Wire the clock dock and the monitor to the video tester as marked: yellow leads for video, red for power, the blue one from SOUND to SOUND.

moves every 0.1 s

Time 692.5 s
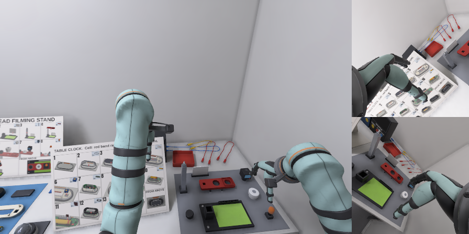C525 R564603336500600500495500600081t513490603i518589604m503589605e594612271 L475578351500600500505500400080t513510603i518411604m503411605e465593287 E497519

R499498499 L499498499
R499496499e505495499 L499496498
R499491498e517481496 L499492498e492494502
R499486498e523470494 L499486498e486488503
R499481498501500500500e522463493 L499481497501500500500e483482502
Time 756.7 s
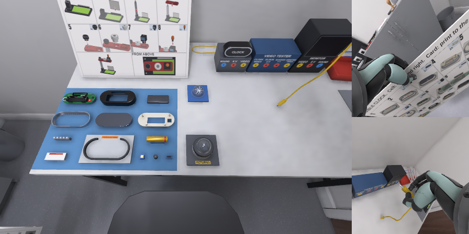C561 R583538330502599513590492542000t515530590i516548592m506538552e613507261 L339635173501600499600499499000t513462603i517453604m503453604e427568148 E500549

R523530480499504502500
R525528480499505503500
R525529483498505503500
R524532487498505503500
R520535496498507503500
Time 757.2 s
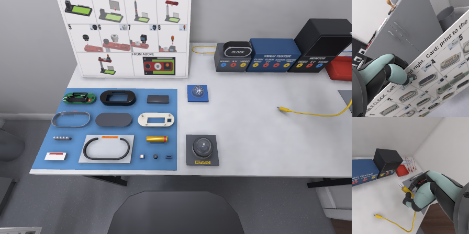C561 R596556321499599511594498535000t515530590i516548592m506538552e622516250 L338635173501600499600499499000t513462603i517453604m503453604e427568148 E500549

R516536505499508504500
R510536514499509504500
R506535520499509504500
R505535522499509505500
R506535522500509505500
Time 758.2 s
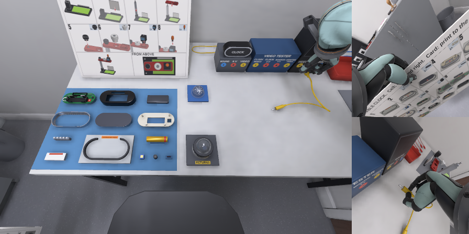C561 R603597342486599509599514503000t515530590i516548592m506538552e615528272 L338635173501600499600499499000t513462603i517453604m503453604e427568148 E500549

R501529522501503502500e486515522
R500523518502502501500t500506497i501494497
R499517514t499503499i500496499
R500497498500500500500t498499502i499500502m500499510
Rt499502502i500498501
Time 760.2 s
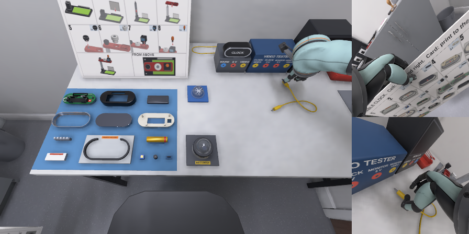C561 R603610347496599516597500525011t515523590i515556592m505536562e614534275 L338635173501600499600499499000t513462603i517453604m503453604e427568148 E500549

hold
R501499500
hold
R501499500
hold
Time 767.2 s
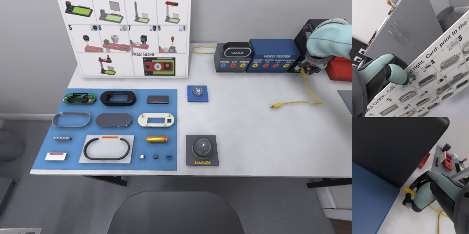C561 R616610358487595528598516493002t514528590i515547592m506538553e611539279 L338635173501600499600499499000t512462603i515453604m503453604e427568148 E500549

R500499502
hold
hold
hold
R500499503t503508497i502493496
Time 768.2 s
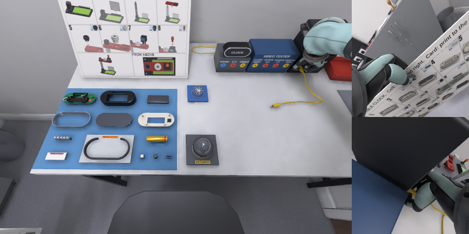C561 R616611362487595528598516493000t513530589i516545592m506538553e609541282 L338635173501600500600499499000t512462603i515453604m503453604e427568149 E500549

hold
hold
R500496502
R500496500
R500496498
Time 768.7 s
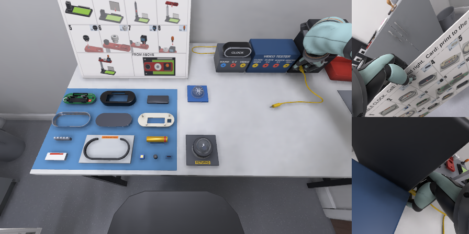C561 R615611361487595528598516493000t513531589i516545592m506538553e609541282 L338635173501600499600499499000t512462603i515453604m503453604e427568148 E500549

R501496497
R501496497
R501496498
hold
hold
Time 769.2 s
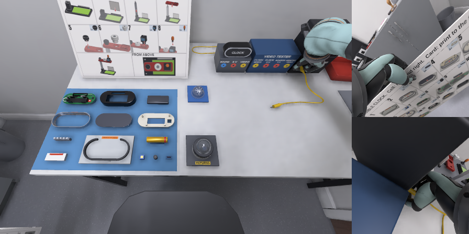C561 R616611360487595528598516493000t515531590i516544592m506538552e610540280 L338635173501600499600499499000t512462603i515453604m503453604e427568148 E500549

hold
R501496498 Lt503477487m501507497
hold
hold
R500498499
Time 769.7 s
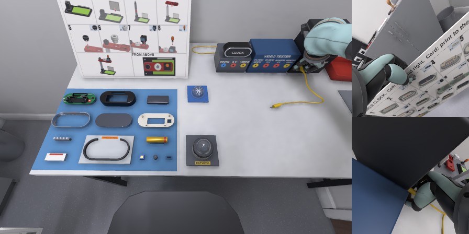C561 R615611360487595527598516493000t515531590i516544592m506538552e610540280 L338635172501600499600499499000t512462603i515453604m504452605e427568148 E500549

hold
Rt504515492i503487491
hold
R500498499
Rt501514492i503487490
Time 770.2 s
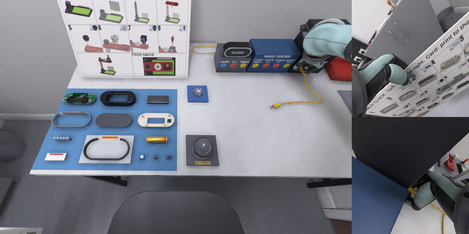C561 R615612360487595528598516493000t516532590i516542592m506538552e610540281 L338635173501600499600499499000t512462603i515453604m504452605e427568148 E500549

hold
Rt501515491i503487489
Ri503487489
Rt501512493i502490491m500500502
Rt500503497i500500496m500497504
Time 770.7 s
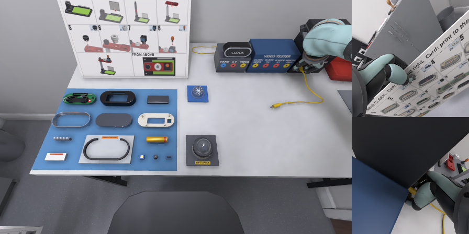C561 R615612360487595528598516493000t515533590i516541591m506538551e610540281 L338635173501600499600499499000t512462603i515453604m504452605e427568148 E500549

Rt499493500i498511500m500500507
Rt500490501i498514500m500499510
R500498500t500489501i499513500m500500510
Rt500493500i499508500m499500507
Rt500498500i500502500m499500506
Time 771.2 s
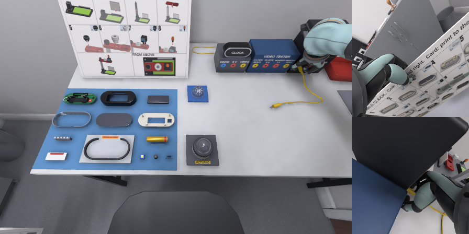C561 R616611361487595528598516493013t514521591i514558591m505536560e610540281 L339635173501600499600499499000t512462603i515453604m504452605e427568149 E500549

hold
R501496496499499500500m500501506
R502489490499497500500t500501500m500502505
R499485485499492500500
R495485482499486499500m500500498
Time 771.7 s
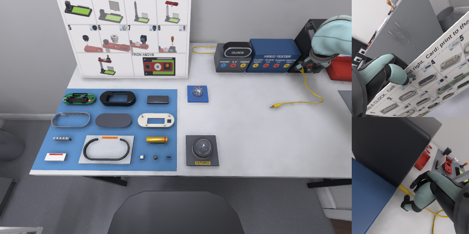C561 R615607356485596525599515501012t514522591i515557591m505537566e613537276 L338635173501600499600499499000t512462603i515453604m504452605e427568148 E500549

R492489483499483499500m500500498
R491493485499482499500
R491496487498482499500m500500498
R491497488498482499500
R492497489499482498500
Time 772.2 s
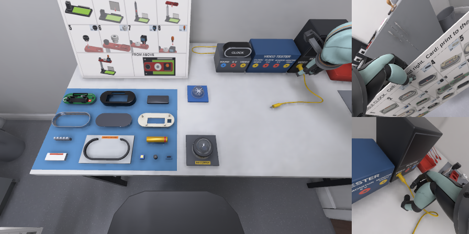C561 R610605349481597518594513531012t514523591i515557591m505537563e619534267 L338635173501600499600499499000t512462603i515453604m504452605e427568148 E500549

R491497489500481498500 Lm500508495
R490497489499481499500
R491498489499482499500
R491498489500482498500
R490498489500482498500
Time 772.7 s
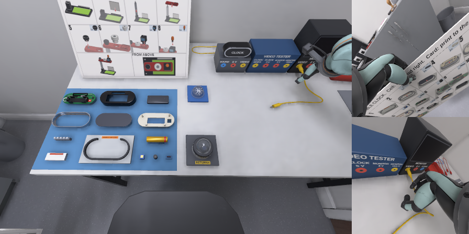C561 R605604343480598510576509565012t514523591i515557591m505537562e623532260 L338635173501600499600499499000t511462603i515453604m504452604e427568148 E500549

R491498489500482499500
R491498489500482499500
R490498489500482498500
R490497488500482498500
R490497488500482499500
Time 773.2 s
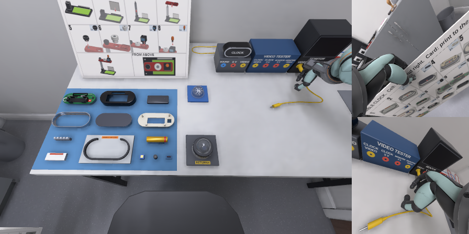C561 R599604336482598503550506587012t514523591i515557591m505537562e625531253 L338635173501600499600499499000t511462603i515453604m504452604e427568148 E500549

R490498489500482499500
R490498489501482499500
R491498488501482498500
R491498488501482498500
R490499489501482499500
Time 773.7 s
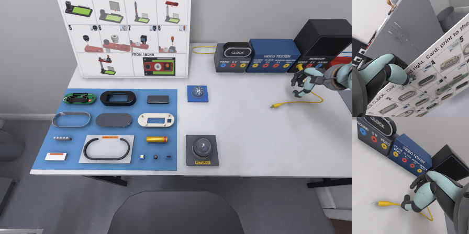C561 R594603330485599499517504598012t514523591i515557591m505537562e626529248 L338635173501600499600499499000t511462603i515453604m504452604e427568148 E500549

R490499490501482499500
R492500490501482499500
R492502490501481499500 Lt505477488m500508497
R492504491502481499500
R494508493502482499500
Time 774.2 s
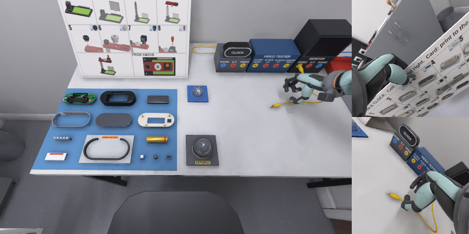C561 R589605325488599497482501598012t514523591i515557591m505537562e627528245 L338635173501600499600499499000t512462603i515453604m503452604e427568148 E500549

R496513495502482499500
R498511497501487500500
R499504498500494500500
hold
hold
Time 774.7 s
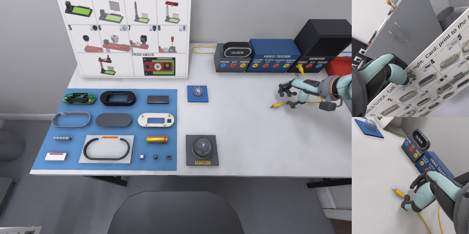C561 R589609324489599497467500594012t514523591i515557591m505537562e627530246 L338635173501600499600499499000t512462603i515453604m503452605e427568148 E500549

hold
hold
R498507500500501500500
R496515499e498503509
R497516499
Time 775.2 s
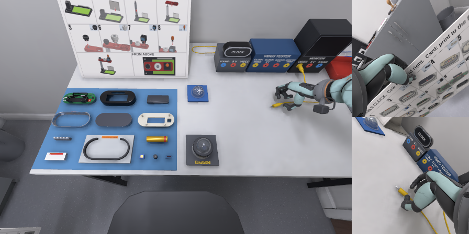C561 R588613324489599497468500595012t514523591i515557591m505537562e627531248 L338635173501600499600499499000t512462603i515453604m503452605e427568148 E500549

R498513500500501500500
R499510500 Lt504476487i501518491m500507496
R499507499
R500503499 Li500517492
Lt503477487i498514494m501506497
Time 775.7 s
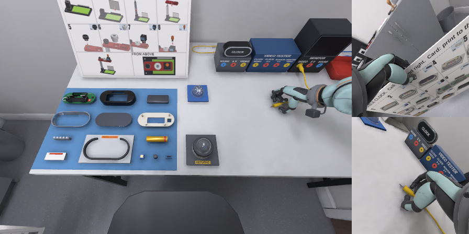C561 R587618324489599497469500595011t514523590i515557591m505537562e626532251 L338634173501600499600499499000t513462603i520453604m502451605e427568148 E500549

Li497512494
hold
Rt500502500i500497500 Li498514492m501509495
Rt500504500i500495500 Lt503477488i499517492m501510496
Li500519491
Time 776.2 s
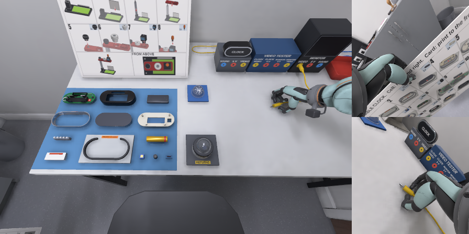C561 R587618324489599497469500595008t515525590i515554591m505537562e626532250 L338634173501600499600499499000t512461603i514452604m503452605e427568148 E500549

Rt500503500i500495500 Li502521489m501509496
Ri500495500
Rt500502500 Lt502477487i499519491
Rt500502500i501495500 Li498517492
Rt500499500i500499500
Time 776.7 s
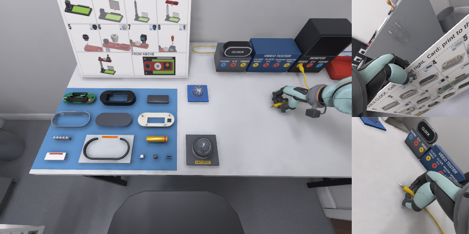C561 R587618324489599497469500595003t515527590i515549592m505537562e626532250 L338634173501600499600499499000t513462603i520453604m503452605e427568148 E500549

Rt500501498i500497498m500500499 Li497513494
Rt501504498i501496497m500500497 Lt503475486i494509496m500510495
Rt501505498
Rt501506498i501495498m500500497 Lt506476487i496510495m501513494
Rm500500497 Li498514493m502512494
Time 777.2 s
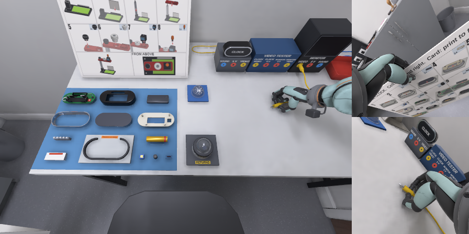C561 R587618324489599497469500595002t515528590i516548591m505537559e626532250 L338634173501600499600499499000t511461603i518452605m502451605e427568148 E500549

R500498499 Li498518491
R500493500500502500500i501494498m500500497
R500487500500505500500 Li497517492m501510495
R500482500500508499500
R501480500499511499500m500500498
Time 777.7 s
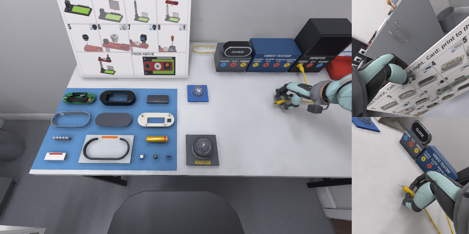C561 R587613324490599497478500598002t515528590i516547592m505537555e627531248 L338634173501600499600499499000t511461603i514452604m502451605e427568148 E500549

R502480502499514500500 Lt507476487i501520490
R502481503499516500500
R503484505498518500500m500501499
R504487506498518500500 Lt504475486i498518491m501508496
R505490507499518500500 Li497516492
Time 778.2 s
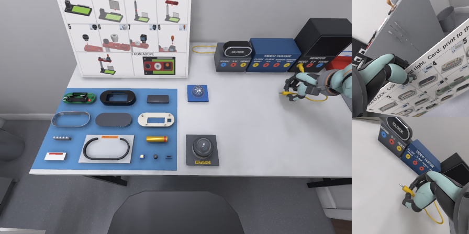C561 R589604327489599498510503599002t515528590i516547592m505538553e627528247 L338634173501600499600499499000t512462603i519453604m503452605e427568148 E500549

R506492507499518500500
R506494507499518500500 Lt505475486i496515493m501510495
R506496507499518500500 Li494512495
R507497507499518500500 Li496514493m501512494
R507498507499518501500 Li500518491
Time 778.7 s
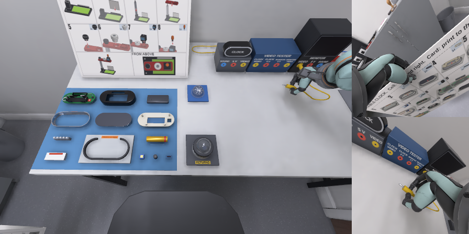C561 R593603331488599500543506590002t515528590i516547592m505538553e625529251 L338634173501600499600499499000t513462603i521453605m503452605e427568148 E500549

R507499508499518501500 Li497517491m501511494
R507499508499518500500 Li495516492
R506499507499518500500
R506499507499518501500 Li494513493m501509495
R507499507499518501500e494499513 Li492511495m501510495
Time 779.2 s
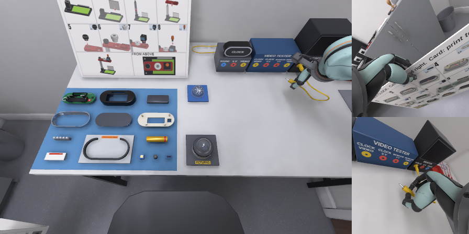C561 R596603336486599502571509570002t515528590i516547592m505538553e623531258 L338634173501600499600499499000t513462604i522454604m502450605e427568148 E500549

R507498508499518501500
R507498508499518501500 Lt506475486i496515493m502512494
R507499508499517501500 Li497518491
R506500509499517501500
R506500509499518501500 Li500520490
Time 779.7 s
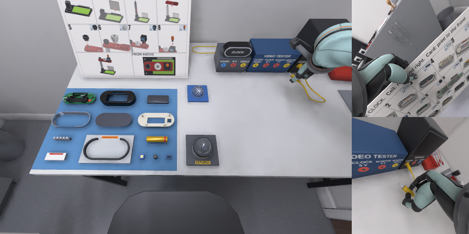C561 R600604341484599505590512542002t515528590i516547592m505538553e620532266 L338635173501600499600499499000t516462604i520452605m504454604e427568148 E500549

R506501509500518501500 Lt502475486i497519491m500508496
R505502510500518501500
R505503511500518501500
R505505512500518501500
R504508514500516501500 Li499520490
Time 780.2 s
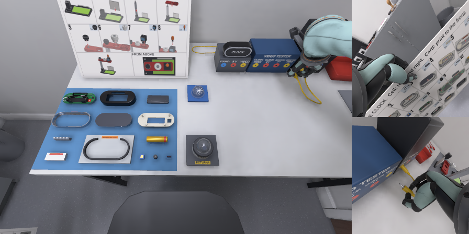C561 R603606348484598510598515509002t515528590i516547592m505538553e614535275 L338635173501600499600499499000t515462604i518452605m503454605e427568148 E500549

R502510514500513500500
R501506508500508500500
R500501502
hold
hold
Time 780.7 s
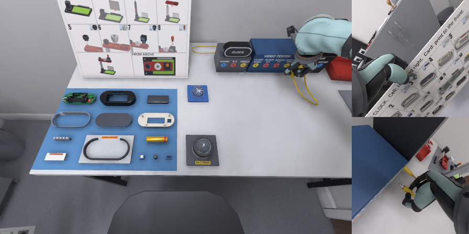C561 R603609351485598511599516499002t515528590i516547592m505538553e610537280 L338635172501600499600499499000t515462604i517452605m503454604e427568148 E500549

R501499500499501500500
R501500503497503500500
R500500505495505500500 Lt502475486m500507496
R499500505496504500500
R499499504
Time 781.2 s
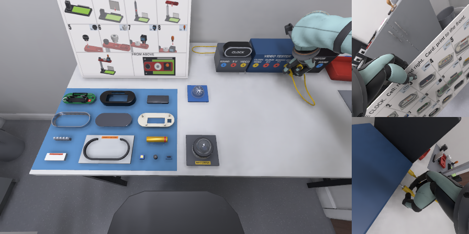C561 R603610353485599506599515492002t515528590i516547592m505538553e606539284 L339635172501600499600499499000t514462604i517452605m503454604e427568148 E500549

R500498504
R501498504
R501498504
R500498504
R499499504 Lt501476486i500520489
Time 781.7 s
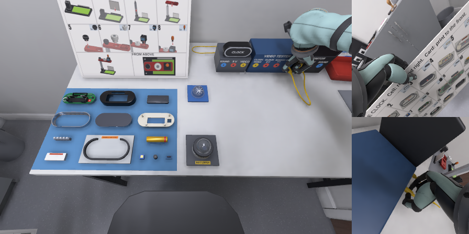C561 R603609356485599506599515492002t515528590i516547592m505538553e604540286 L338635172501600499600499499000t514462603i517452605m502454604e427568148 E500549

R500499504
R500498503
hold
hold
hold
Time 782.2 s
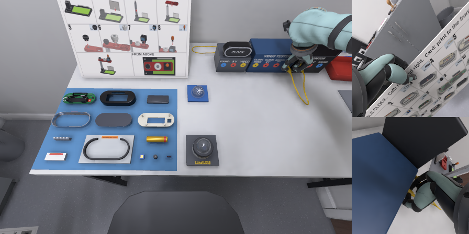C561 R603609357485599506599515493002t515528590i516548592m505538553e603540287 L338635173501600499600499499000t513462603i516452604m502453604e427568148 E500549

hold
R500499502t502509497i501490494
R500499505t503514494i503486491
R500499506i503486490
R500498507t503515493i503485490
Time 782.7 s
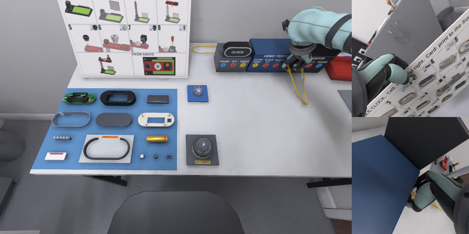C561 R603610359485599506599515492001t514529590i515547591m505538553e602541288 L338635173501600499600499499000t513462603i516452604m502453604e427568148 E500549

R500498509t504514493
R500498509
hold
hold
R500499502
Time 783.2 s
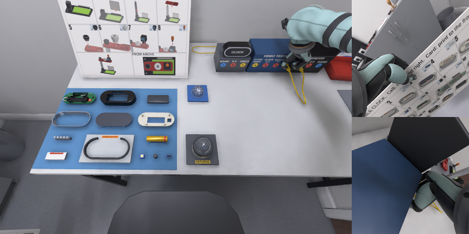C561 R603610361485599506599515492001t512529590i516547592m505538553e601542290 L338635173501600500600499499000t513462603i516452604m502453605e427568149 E500549

R500499500
R500498498
R500498498
hold
R500498499
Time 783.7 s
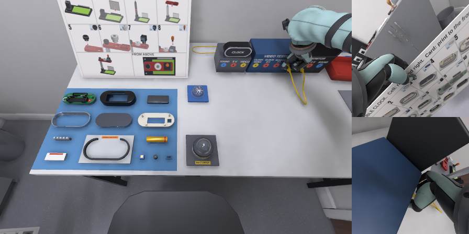C561 R603610359485599506599515493001t514529590i516547591m505538553e602541288 L338635173501600499600499499000t513462603i516452604m502453605e427568148 E500549

hold
Lt501475486
R500498499
R500498498
hold
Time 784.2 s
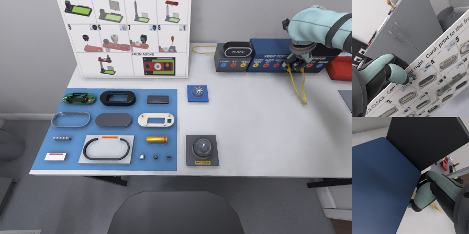C561 R603609359485599506599515493001t514529590i516547591m505538553e602541288 L338635172501600499600499499000t512462603i516452604m502453605e427568148 E500549

R500498498
hold
hold
Rt502508497i501492496
Rt499500500i500499500
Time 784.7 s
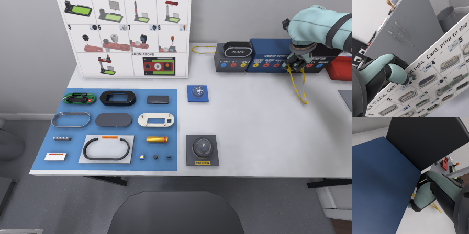C561 R603609359485599506599515493002t515529590i516547592m505538553e602541288 L338635172501600499600499499000t512462603i516453604m502452605e427568148 E500549

Rt500499500i500501500
R500499498t500499499i500501499
Rt500498499i500502499
Rt500497500i500502499
Rt500493502i499508500m500499503
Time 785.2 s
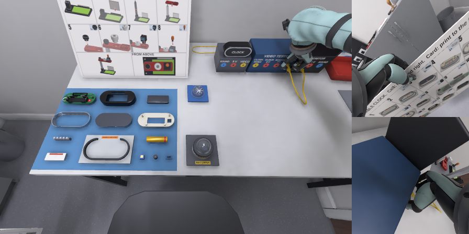C561 R603609359485599506599515493006t514526590i516550591m505538553e602541288 L339635172501600499600499499000t512462603i516453604m502452605e427568148 E500549

Rt500495500m500499506
Rt500499500i499505500m500499506
Ri499501500m500500505
R501495497m500500504
R502488493
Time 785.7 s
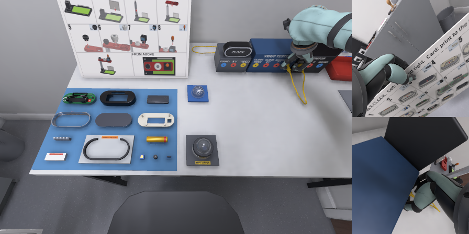C561 R603608358485599506599515493012t514522591i514556592m505537561e603540287 L339635172501600499600499499000t512462603i516453604m502452605e427568148 E500549

R504480490
R506475489
R509471487e510481487
R514466484
R519466479
